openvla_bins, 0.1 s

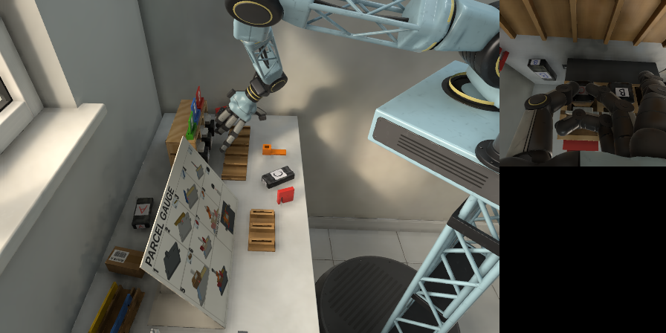R -111 -149 1259, -66 53 53, -5 67 -74, 10, tips 0 -19 177, 30 103 172, 0 15 178, -30 -25 119. Base. Camera 840, 0 -74 -67

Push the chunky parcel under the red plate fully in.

131 128 127 128 128 128 23 128 129 127 128 128 128 128 129 129 128 128 128 128 128 128
